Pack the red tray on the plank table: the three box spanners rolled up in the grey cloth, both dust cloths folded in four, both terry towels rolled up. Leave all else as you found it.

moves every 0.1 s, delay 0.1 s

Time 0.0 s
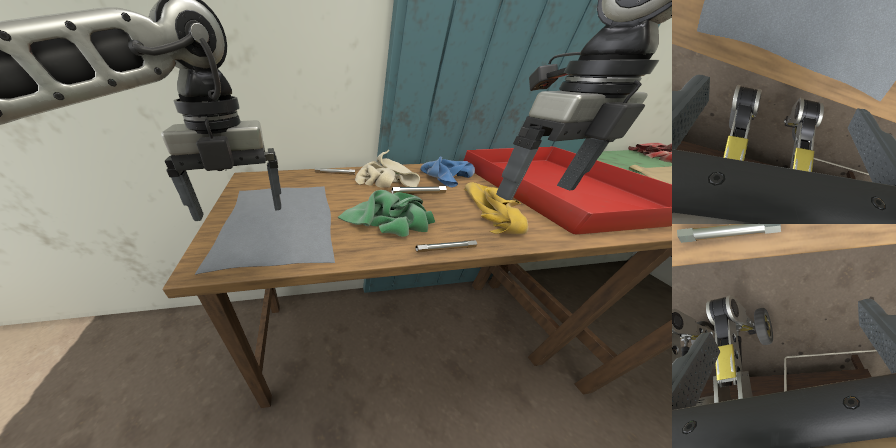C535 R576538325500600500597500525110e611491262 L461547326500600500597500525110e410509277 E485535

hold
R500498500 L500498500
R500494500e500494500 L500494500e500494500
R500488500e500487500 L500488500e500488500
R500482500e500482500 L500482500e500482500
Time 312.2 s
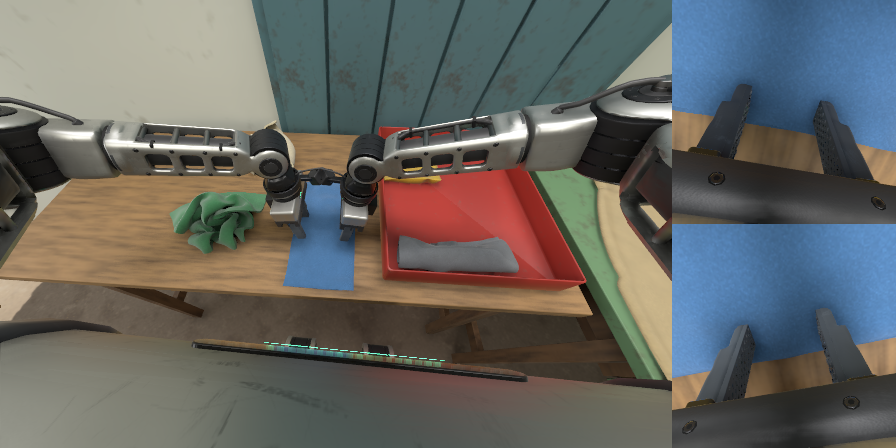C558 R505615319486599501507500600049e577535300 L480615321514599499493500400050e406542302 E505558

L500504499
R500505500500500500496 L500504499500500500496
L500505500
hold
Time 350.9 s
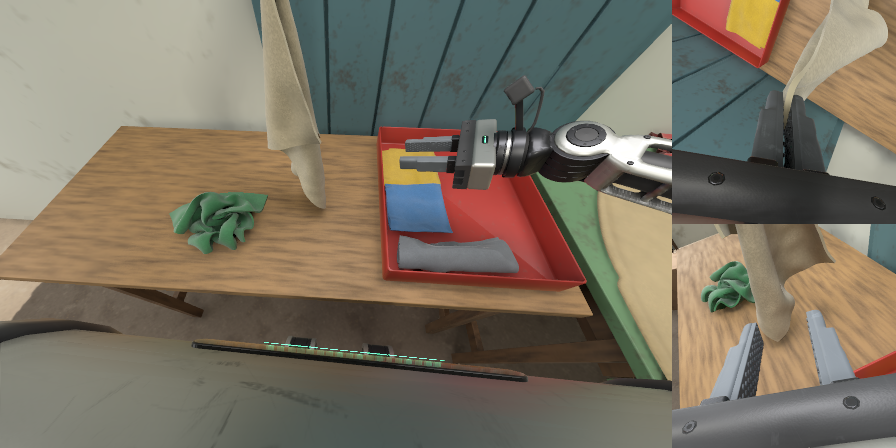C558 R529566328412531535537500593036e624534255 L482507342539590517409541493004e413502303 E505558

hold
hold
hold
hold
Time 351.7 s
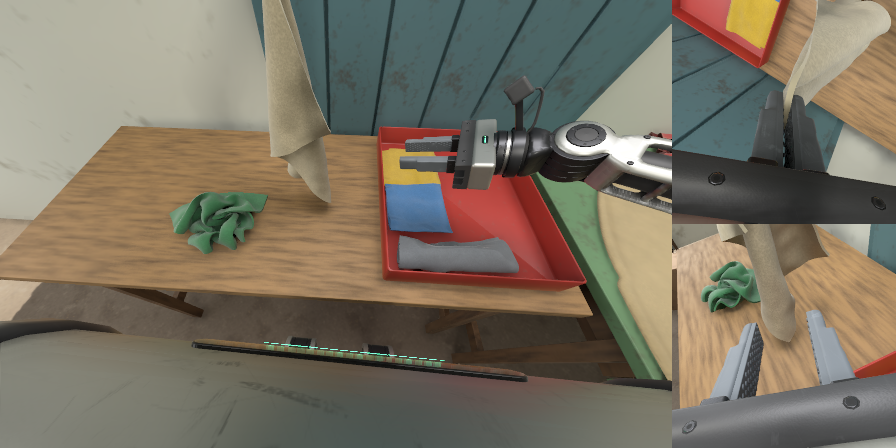C558 R529566328412531535537500593036e624534255 L482507342539590517409541493004e413502303 E505558

hold
hold
hold
hold
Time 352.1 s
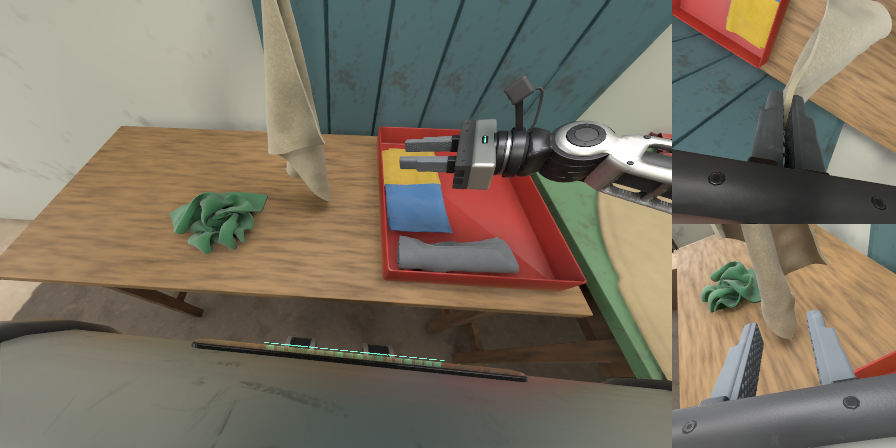C558 R529566328412531535537500593036e624534255 L482507342539590517409541493004e413502303 E505558

hold
hold
hold
hold
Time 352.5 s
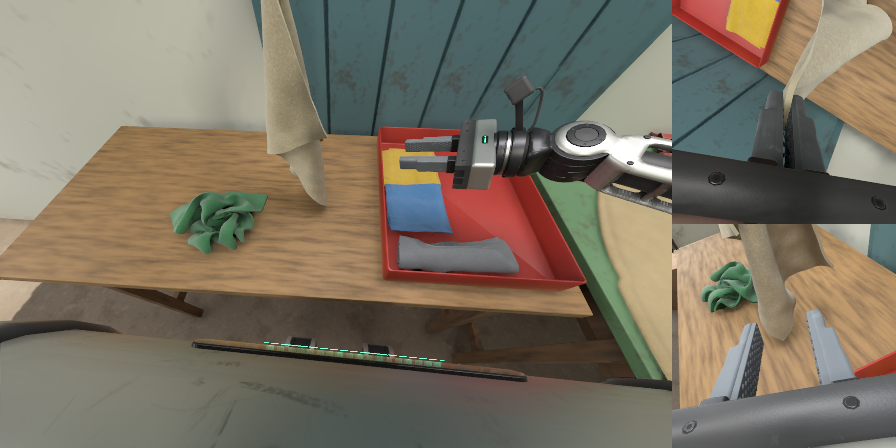C558 R529566328412531535537500593036e624534255 L482507343539590517409541493004e413502303 E505558

hold
hold
hold
hold
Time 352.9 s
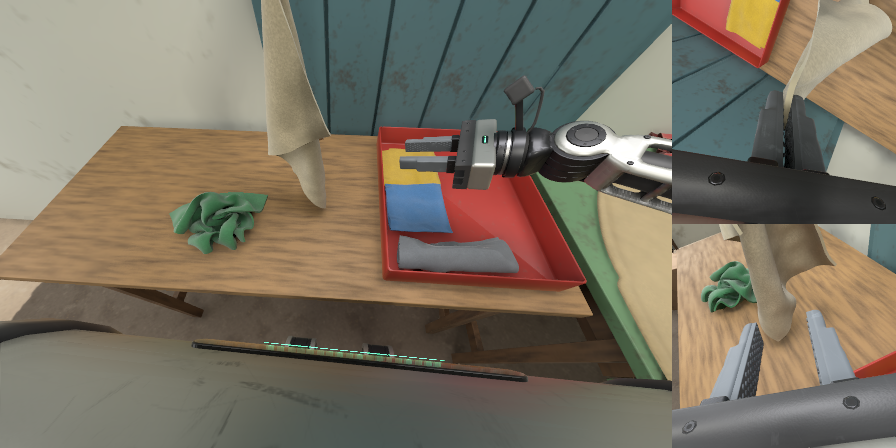C558 R529566328412531535537500593036e624534255 L482507342539590517409541493004e413502303 E505558

hold
hold
hold
hold
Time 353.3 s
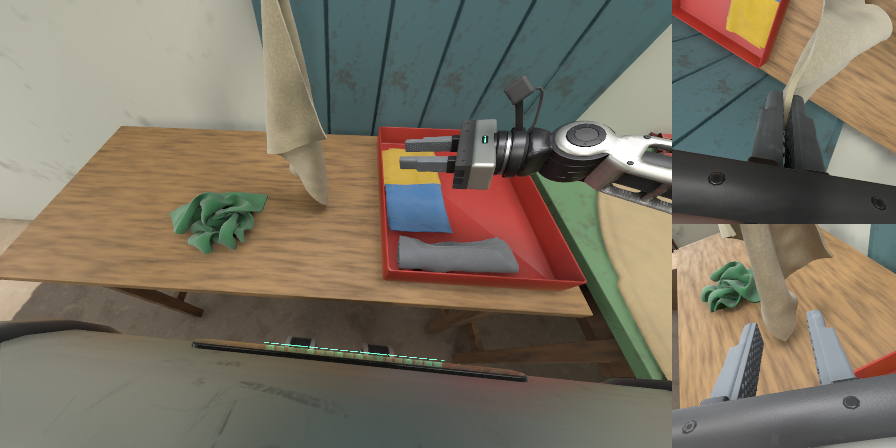C558 R529566328412531535537500593036e624534255 L482507342539590517409541493004e413502303 E505558

hold
hold
hold
hold
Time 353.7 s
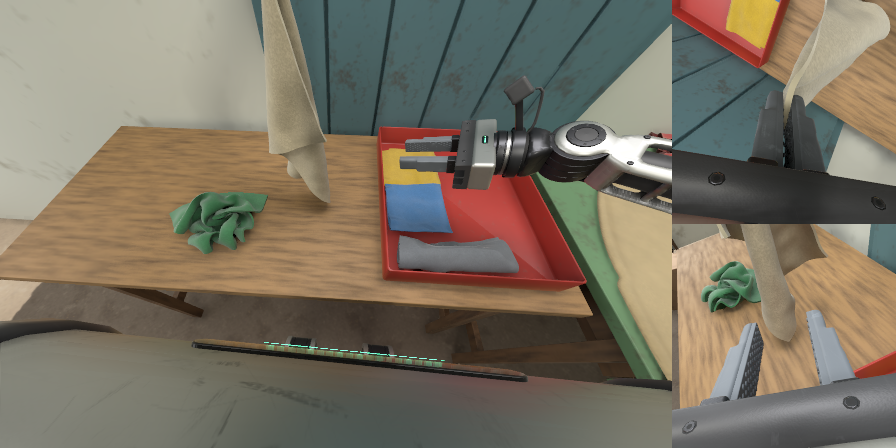C558 R529566328412531535537500593036e624534255 L482507342539590517409541493004e413502303 E505558

hold
hold
hold
hold
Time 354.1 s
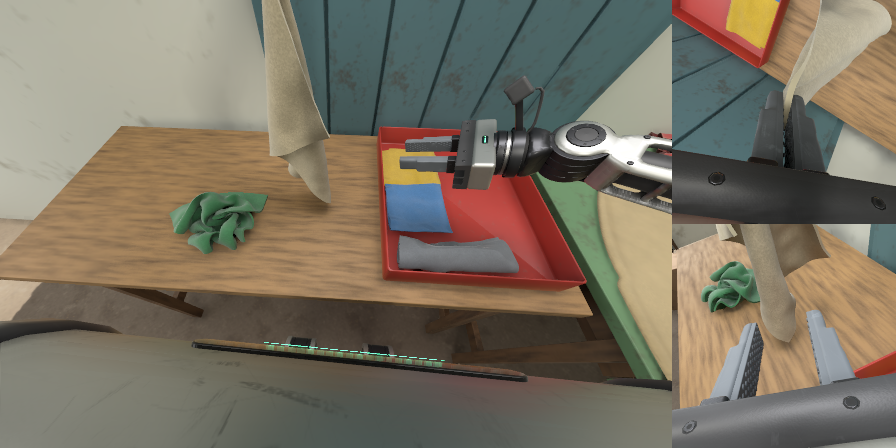C558 R529566328412531535537500593036e624534255 L482507342539590517409541493004e413502303 E505558

hold
hold
hold
hold
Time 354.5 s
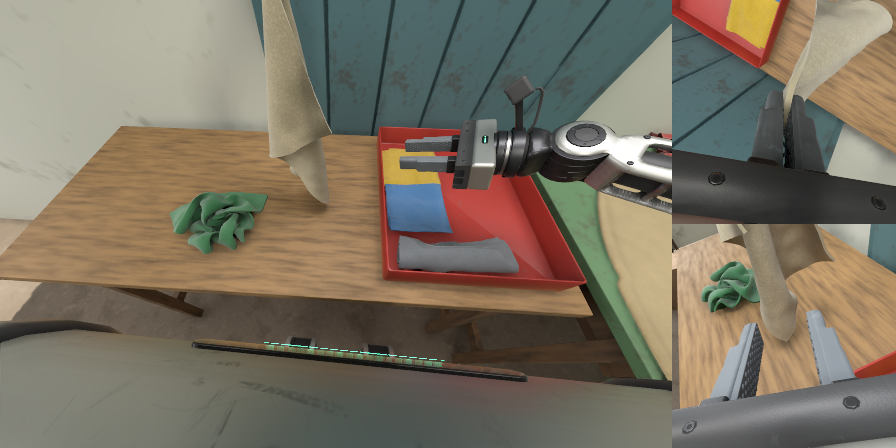C558 R529566328412531535537500593036e624534255 L482507342539590517409541493004e413502303 E505558

hold
hold
hold
hold
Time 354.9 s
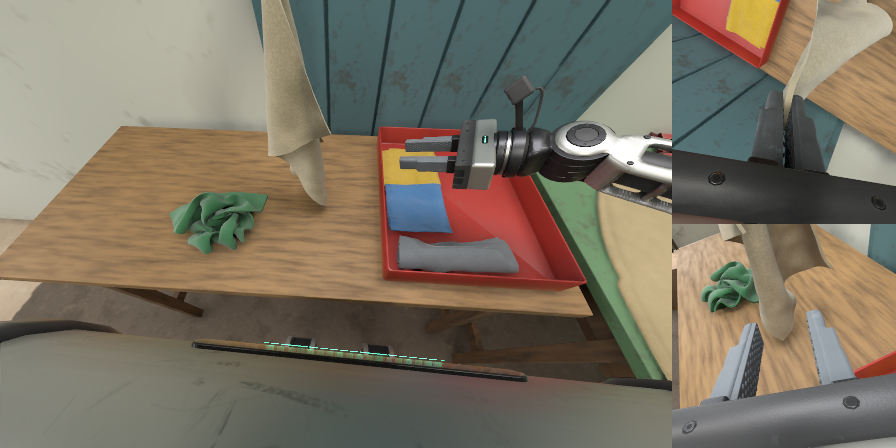C558 R529566328412531535537500593036e624534255 L482507342539590517409541493004e413502303 E505558

hold
hold
hold
hold
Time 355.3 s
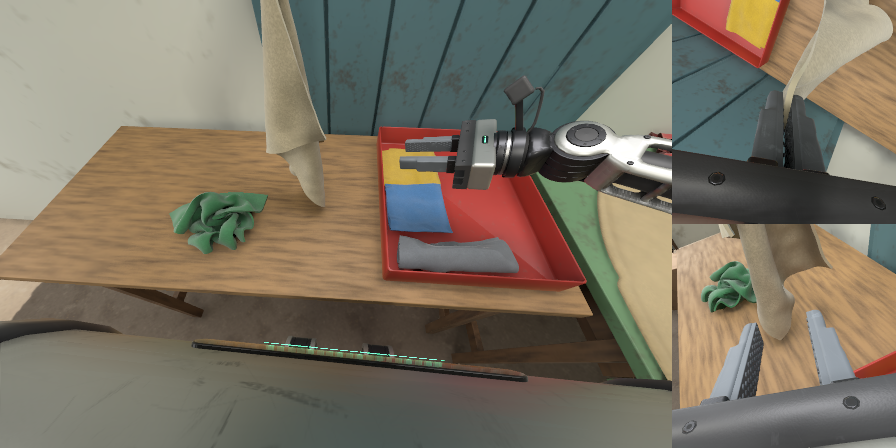C558 R529566328412531535537500593036e624534255 L482507342539590517409541493004e413502303 E505558

hold
hold
hold
hold
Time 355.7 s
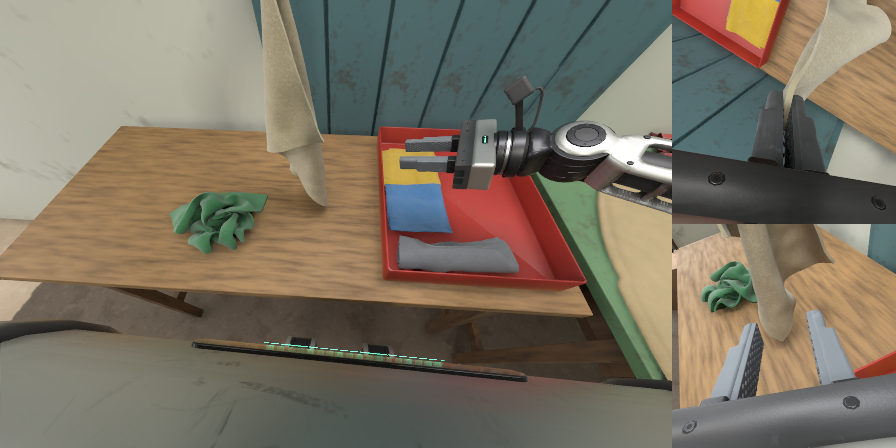C558 R529566328412531535537500593036e624534255 L482507342539590517409541493004e413502303 E505558

hold
hold
hold
hold
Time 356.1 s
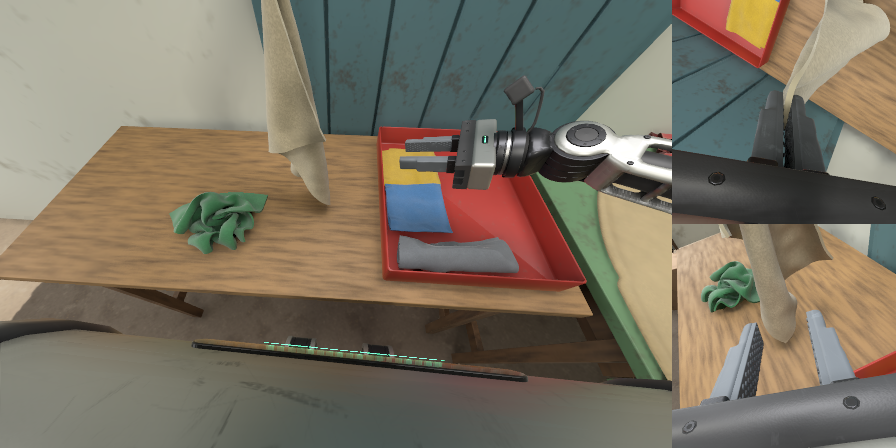C558 R529566328412531535537500593036e624534255 L482507342539590517409541493004e413502303 E505558

hold
hold
hold
hold
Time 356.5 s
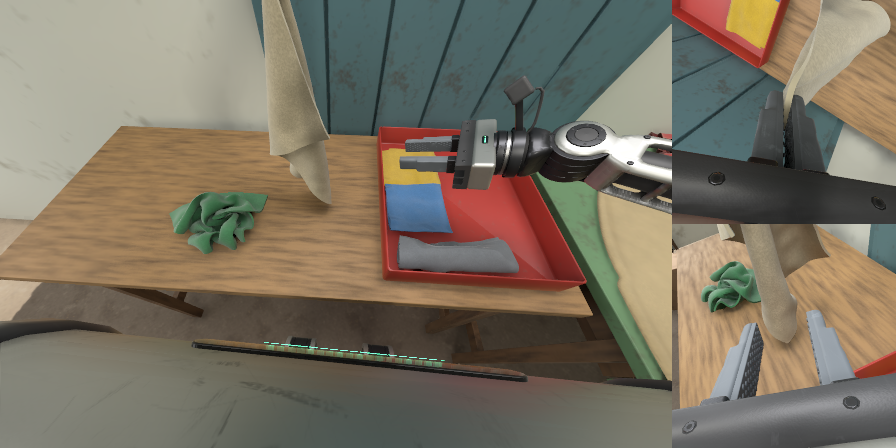C558 R529566328412531535537500593036e624534255 L482507342539590517409541493004e413502303 E505558

hold
hold
hold
hold
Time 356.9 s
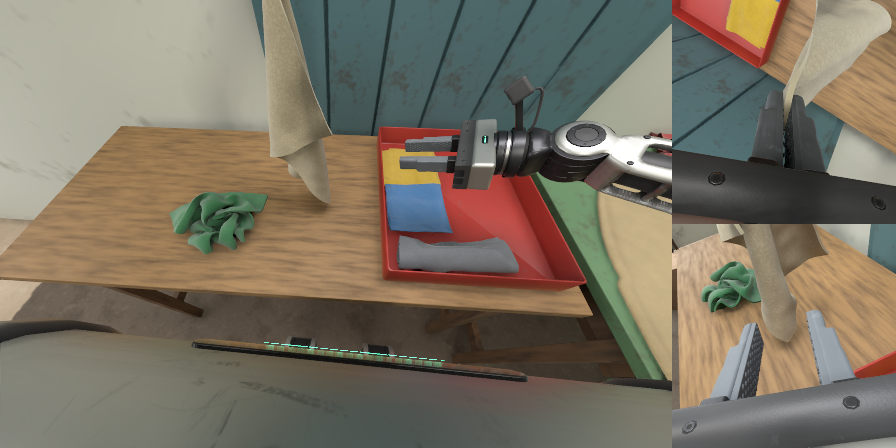C558 R529566328412531535537500593036e624534255 L482507342539590517409541493004e413502303 E505558

hold
hold
hold
hold
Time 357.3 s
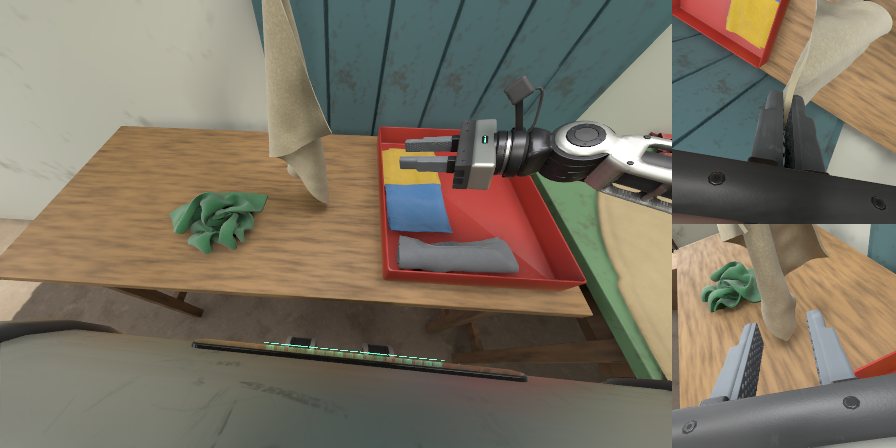C558 R529566328412531535537500593036e624534255 L482507342539590517409541493004e413502303 E505558

hold
hold
hold
hold
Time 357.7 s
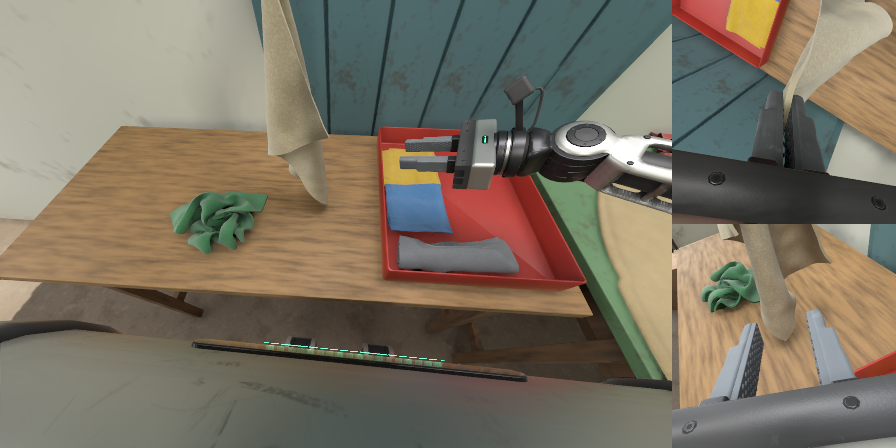C558 R529566328412531535537500593036e624534255 L482507342539590517409541493004e413502303 E505558

hold
hold
hold
hold
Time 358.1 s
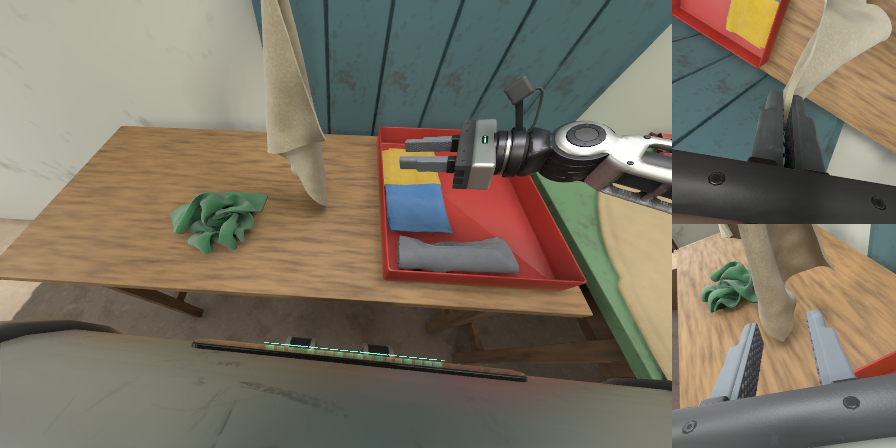C558 R529566328412531535537500593036e624534255 L482507342539590517409541493004e413502303 E505558

hold
R488492498500497501497e497505506
R475483497500495501505
R468481496500494501500
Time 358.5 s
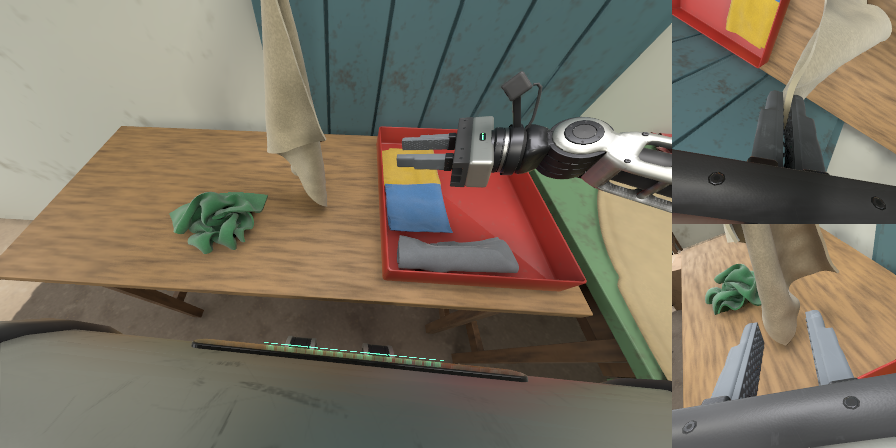C558 R526563328410530533535500594031e624535256 L482507343539590517409540493004e413502303 E505558

R468482496501493501497
R468484496501493501500
R467486498500494501500
R466492500500495501500
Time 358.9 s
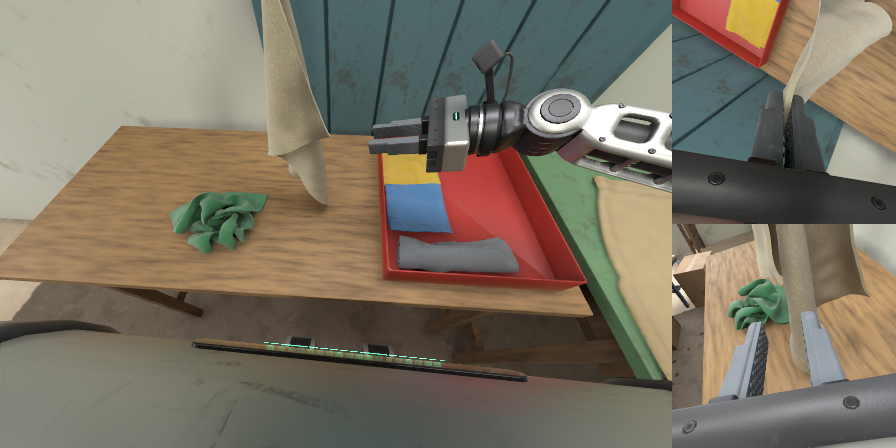C558 R512556326407529524525500597028e619534266 L482507342539591517409540493004e413502303 E505558

R466497502500496501500
R471501503e484498522
R477504503500499501503e484497519
R480506504e486498516
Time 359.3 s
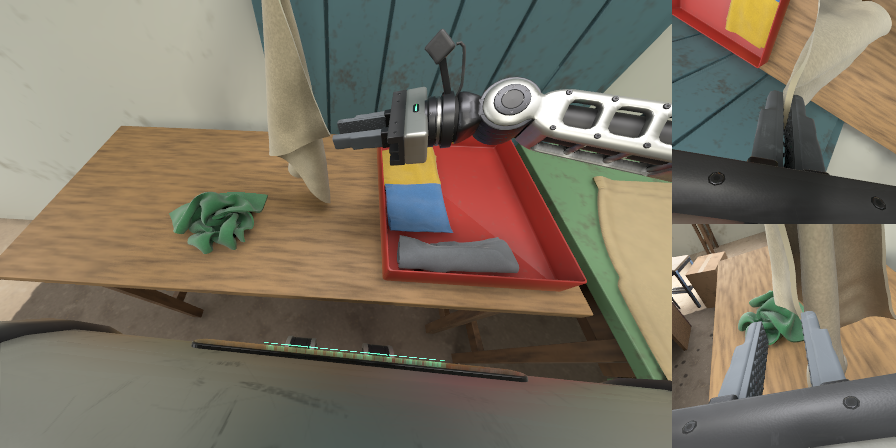C558 R499555327406528520521501598029e612533277 L482507342539591517409540493004e413502303 E505558

R481506504500500500495e486498515
R480505505e485499515
R482505504
R489504502
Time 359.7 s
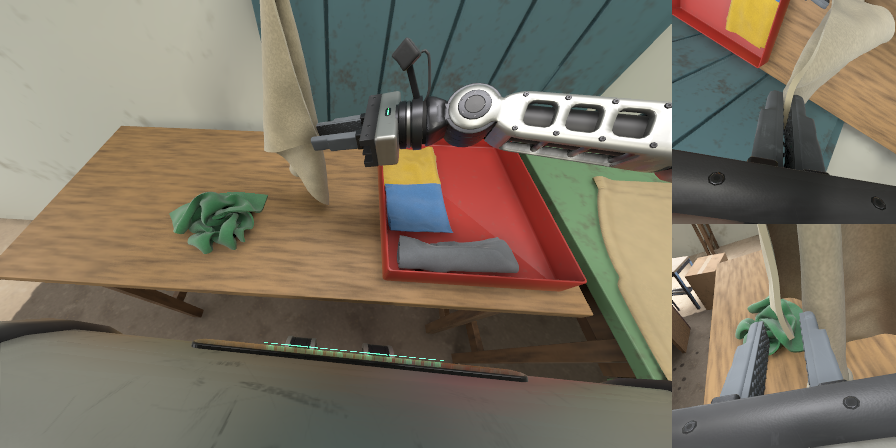C558 R490557329406527519520500598026e606532283 L482507342539590517409540493004e413502303 E505558

hold
hold
hold
R499500500
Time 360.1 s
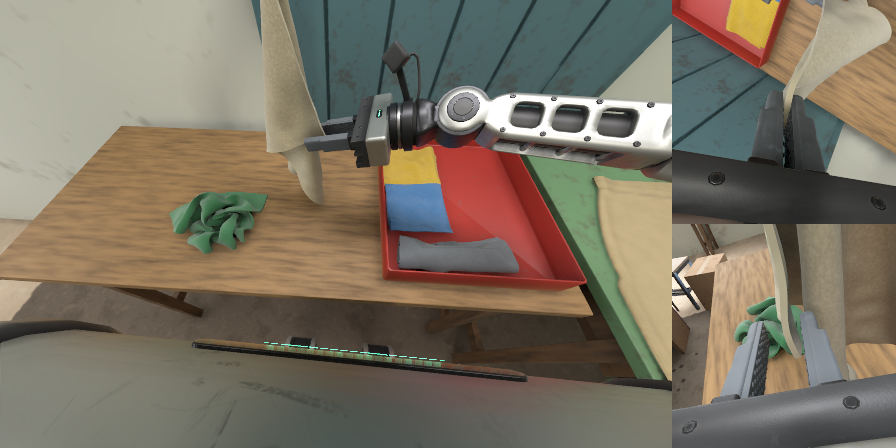C558 R488558329406527519520501598026e604532285 L482507342539590517409541493004e413502303 E505558

hold
hold
hold
hold
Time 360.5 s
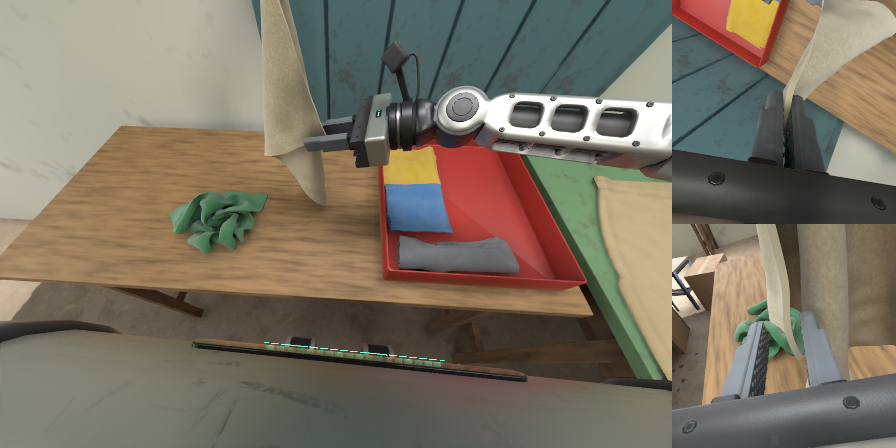C558 R488558329406527519520501598026e603532286 L482507342539590517409541493004e413502303 E505558

hold
hold
hold
hold
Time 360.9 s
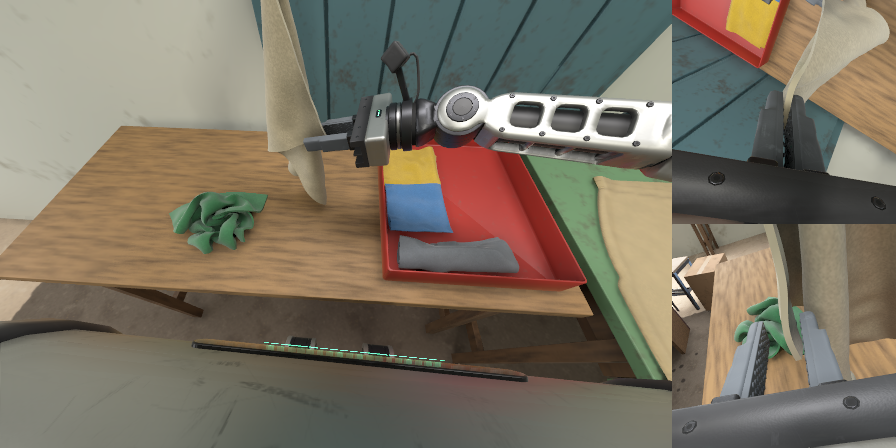C558 R488558329406527519520501598026e603532286 L482507342539590517409541493004e413502303 E505558

R500500500500500500492
hold
hold
hold
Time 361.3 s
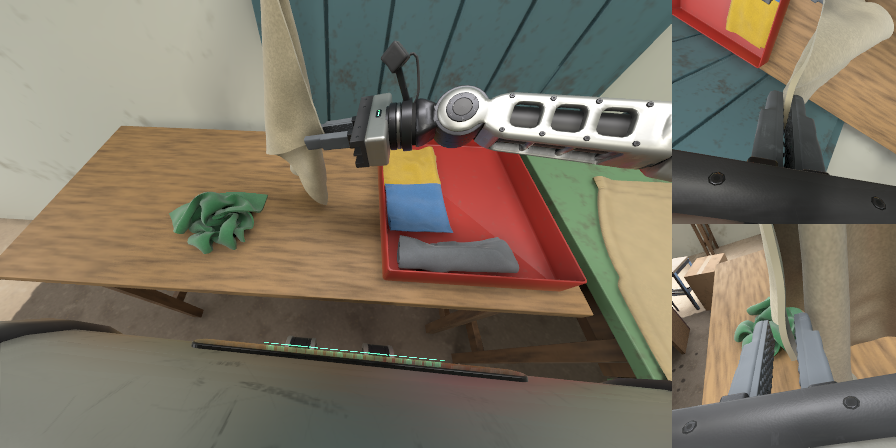C558 R488558329406527519520501598018e603532286 L482507342539590517409541493004e413502303 E505558

R500500500500500500491
hold
R500500500500500500495
hold
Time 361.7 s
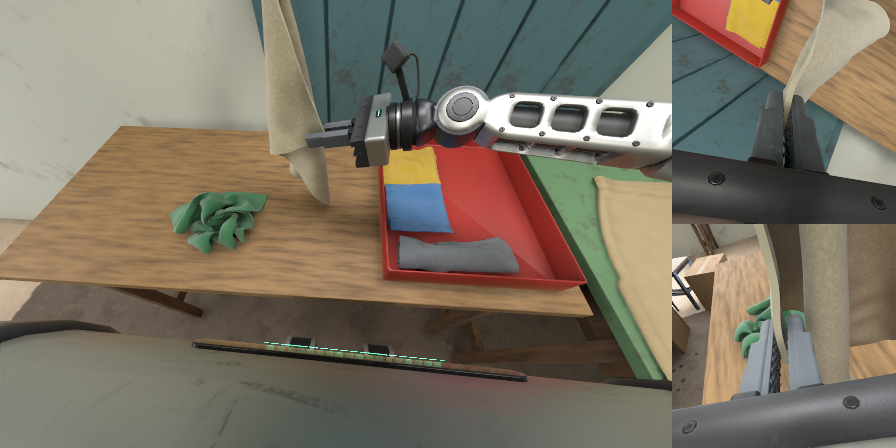C558 R488558329406527519520501598003e603532286 L482507343539590517409541493004e413502303 E505558

hold
hold
R507497502501500495500 L495499502499494499500
R513494503501500491500 L490498504497489499500
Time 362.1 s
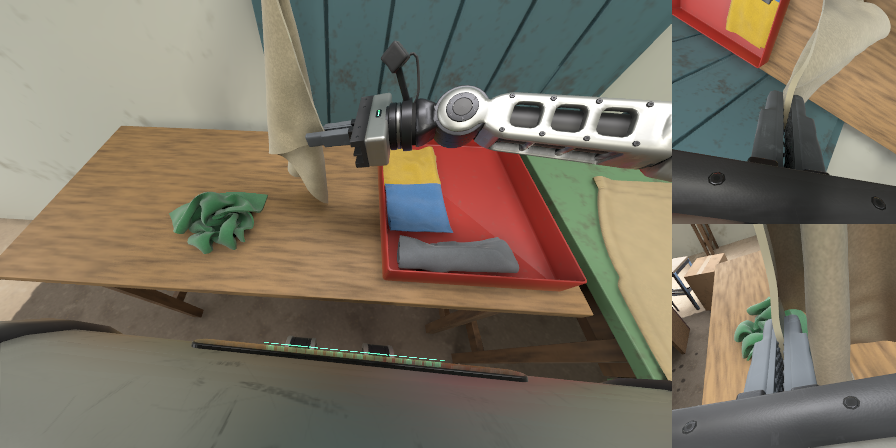C558 R488558329406527519520501598003e603532286 L482507342539590517409541493004e413502303 E505558

R516491505501501489500 L488498505496487498500
R516492505501501489500 L489499505496486498500
R516491506501500489500 L489500505496486498500
R515491506501500489500 L489500504496487498500e493497495
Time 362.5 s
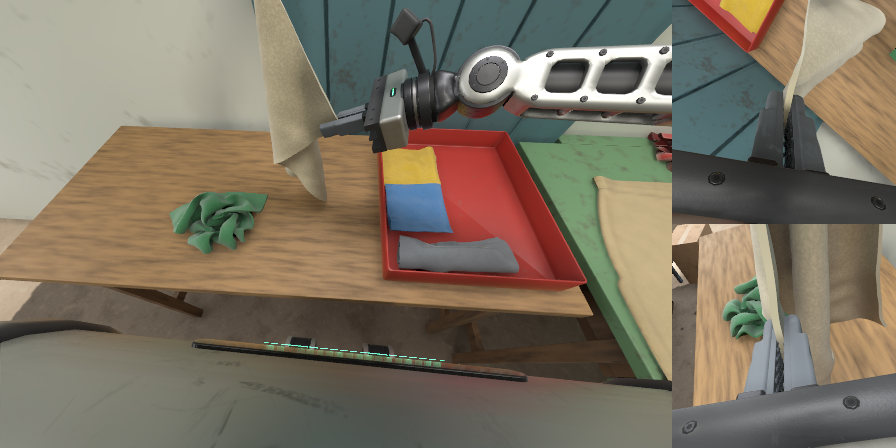C558 R495555331412542521521495598003e605519284 L477506345537591520414542472004e411502302 E505558

R515490506501501489500 L489500504495487498500
R514489505501501489500 L489501504495486498500
R514488506501500489500e496473495 L490502504496486498500
R513488506501500489500 L490503503496487498500
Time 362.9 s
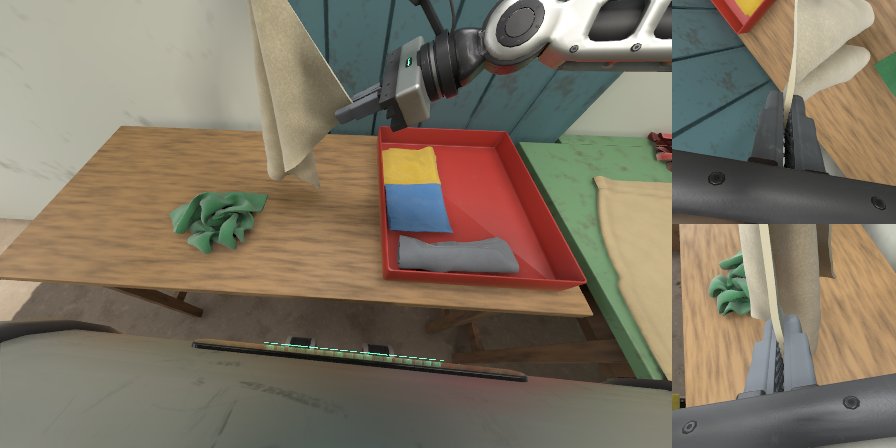C558 R501551333418554522521492597003e605508282 L473506346536591521421542455004e408501301 E505558

R513487506501500489500 L491504503496487498500
R513487506501500489500 L491505503496486498500
R512486507501501489500 L492505503496486498500
R511485507501501489500 L492505503495487498500
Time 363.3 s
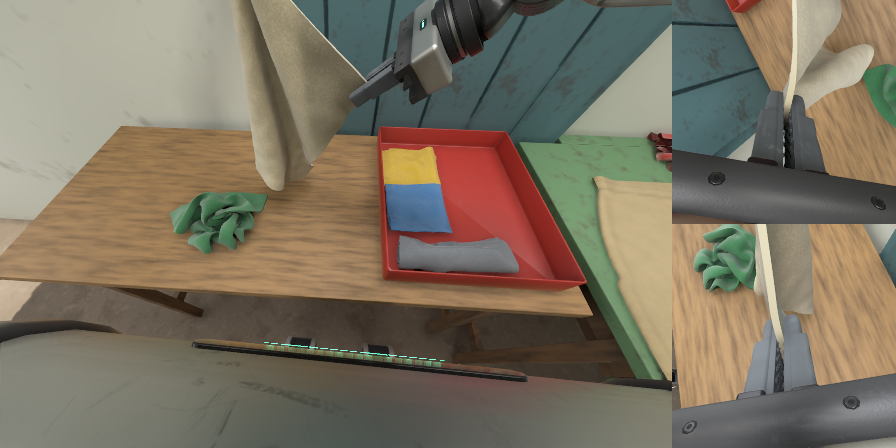C558 R507545336429567523519487597003e603499280 L469508348534591523435541436004e405502299 E505558

R511484507501500489500 L493505503495487499500
R510484507501500489500 L493506503496487499500
R509484508501500489500 L494507503496486498500
R509484508501501489500e486481498 L495507502496486498500
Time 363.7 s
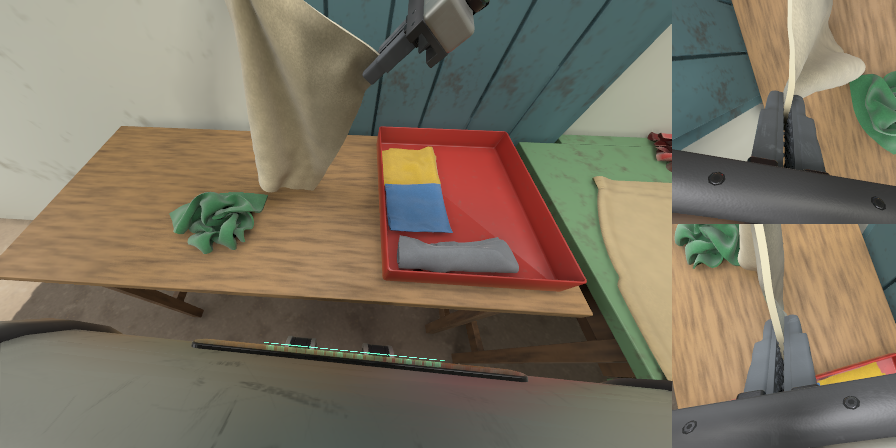C558 R512538339441577524517483597003e599491279 L466511349532592524450538422004e404503299 E505558

R508483508501501489500 L496507502496487498500
R508482507501500489500 L496507502496487498500
R507483507501500489500 L496508502496486498500
R506483508502500489500 L497508502496486498500e497500498
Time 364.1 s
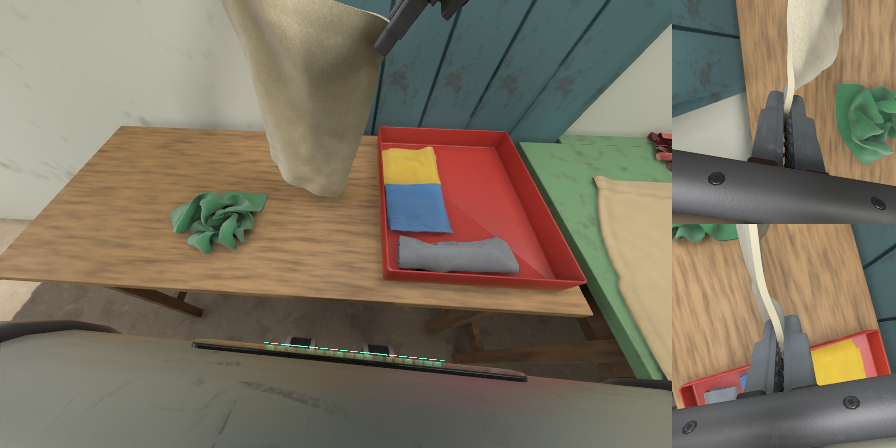C558 R515532342453585525515480597003e593484279 L464513350530592524466534413004e403504298 E505558

R505482509502500489500 L499509501496487498500e497499498
R505481508501501489500 L500508501495487498500
R504482508501501489500 L500509502495487498500
R503483508501500490500 L500509502496488498500
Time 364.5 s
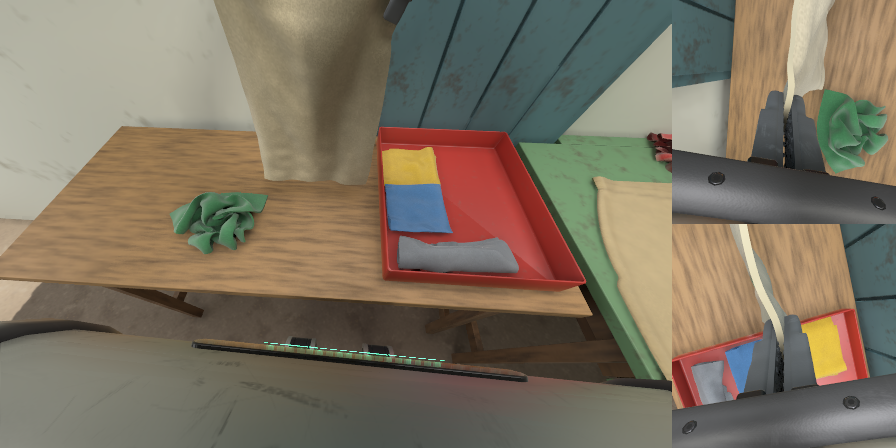C558 R518523346469591527511476596003e586479279 L464518351528593524488528405004e402505298 E505558

R502489505501500494500 L500505501498492499500
hold
hold
R500500500500500500500
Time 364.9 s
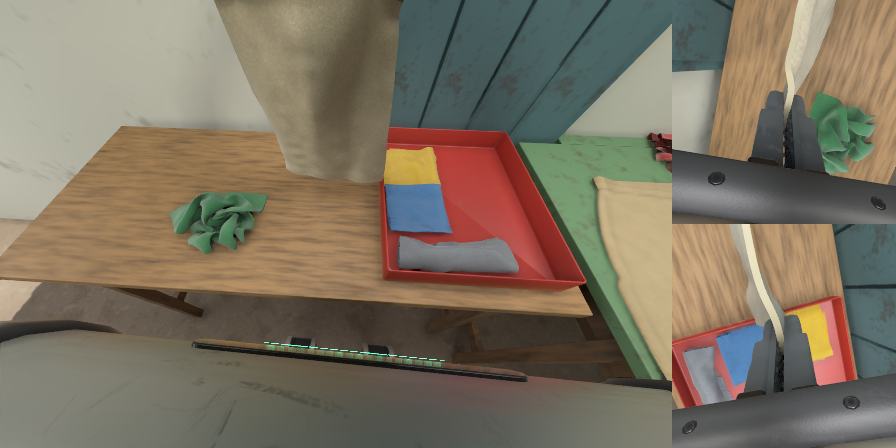C558 R518519347476593528510474596003e581476280 L464520351527593524497526403004e402505298 E505558

L500500500
hold
hold
hold
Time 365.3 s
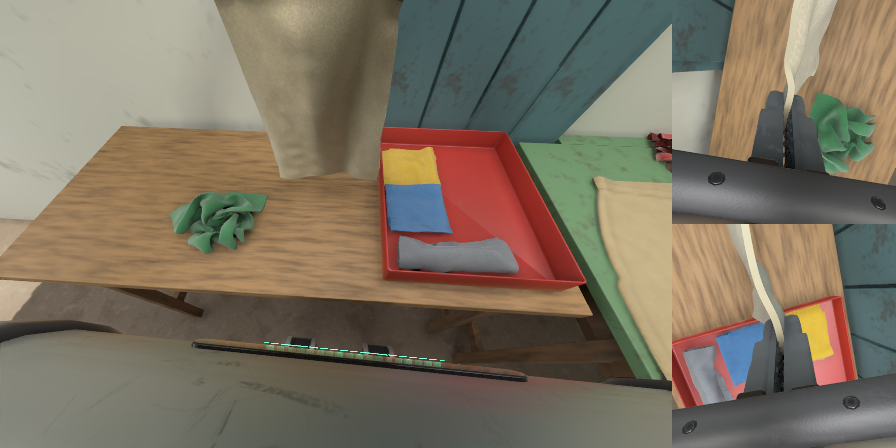C558 R518519347476593527510474596003e580476280 L464520351527593524497526403004e402505298 E505558

hold
hold
hold
hold
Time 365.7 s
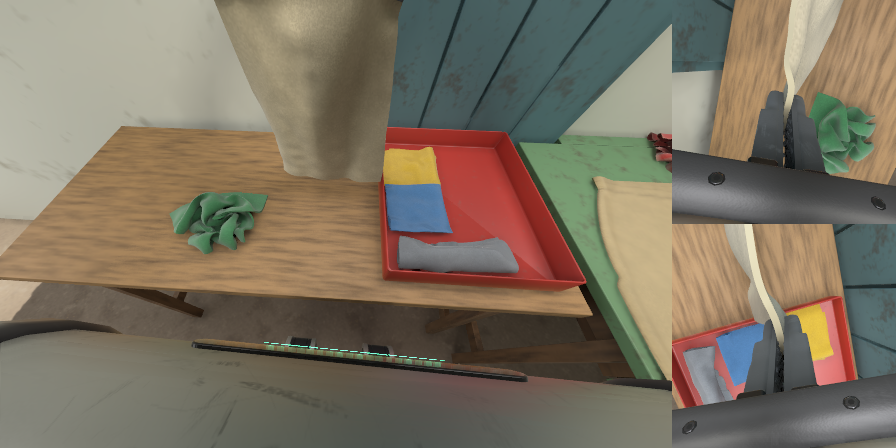C558 R518519347476593527510474596003e580476280 L464520351527593524497526403004e402505298 E505558

hold
R500500500
hold
hold
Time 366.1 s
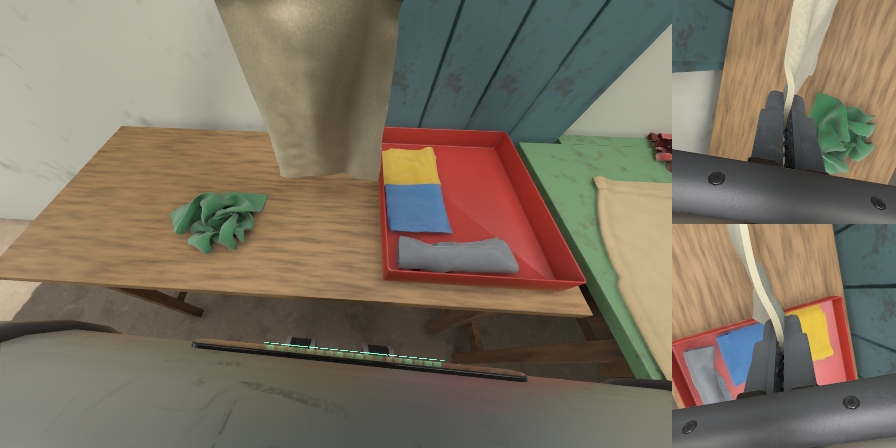C558 R518519347476593527510474596003e580476280 L464520351527593524497526403004e402505298 E505558

hold
hold
hold
hold
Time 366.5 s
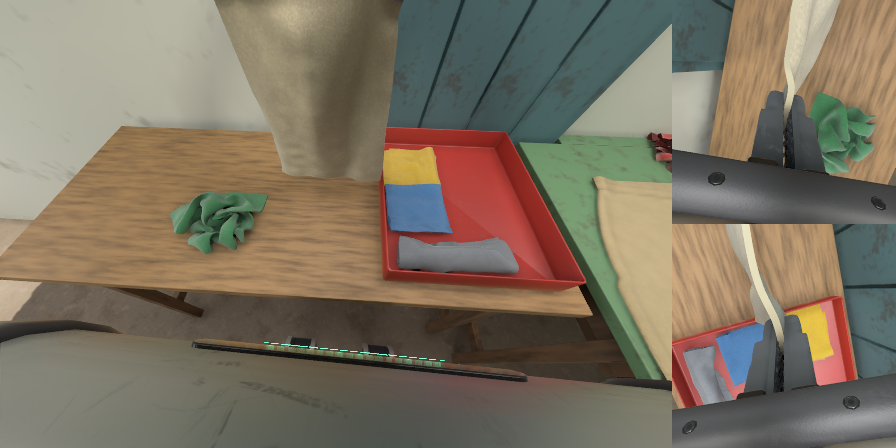C558 R518519347476593527510474596003e580476280 L464520351527593524497526403004e402505298 E505558

hold
hold
hold
hold
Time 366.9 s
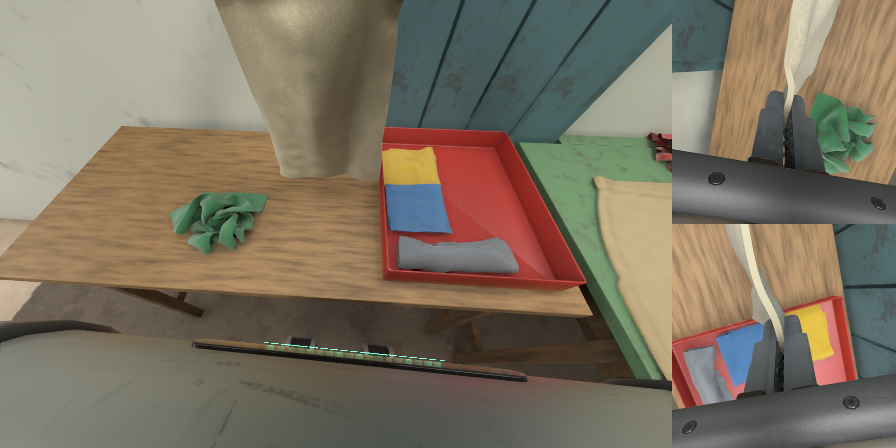C558 R518519347476593527510474596003e580476280 L464520351527593524497526403004e402505298 E505558

hold
hold
hold
hold
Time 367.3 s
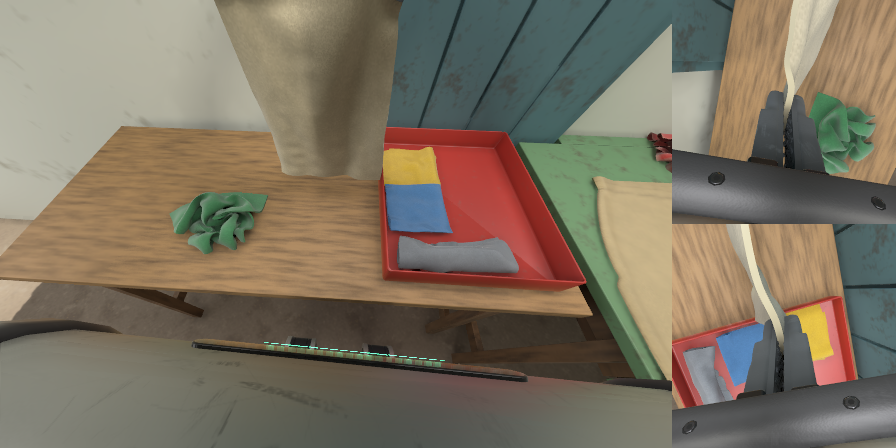C558 R518519347476593527510474596003e580476280 L464520351527593524497526403004e402505298 E505558

hold
hold
hold
hold
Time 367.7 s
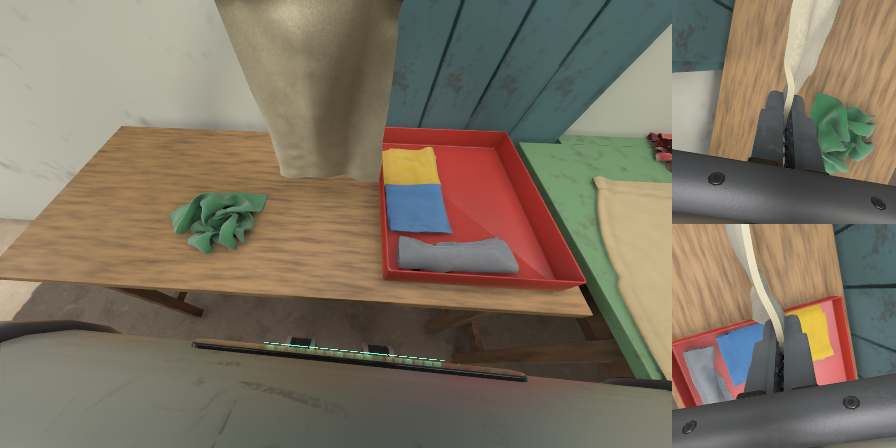C558 R518519347476593527510474596003e580476280 L464520351527593524497526403004e402505298 E505558

hold
hold
hold
hold
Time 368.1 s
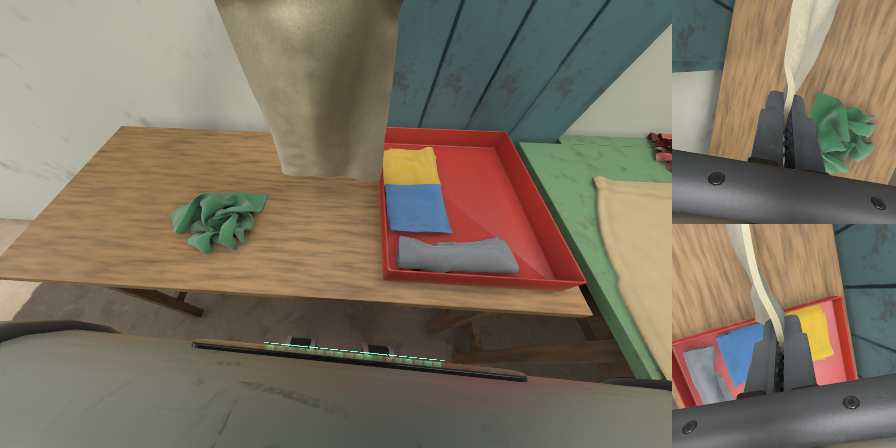C558 R518519347476593527510474596003e580476280 L464520351527593524497526403004e402505298 E505558

hold
hold
hold
hold
R498500509502500496500 L496500508502499503500
